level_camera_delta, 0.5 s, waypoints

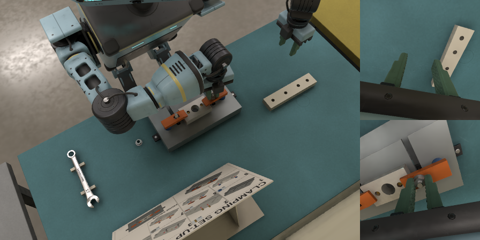R 50 912 531, -1 100 0, 94 0 33, 17. L 306 870 681, 0 100 0, 53 0 -85, 42. Base. Camera 1002, -6 90 43, 100 6 0

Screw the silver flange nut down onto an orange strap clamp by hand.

R500500500500506500495
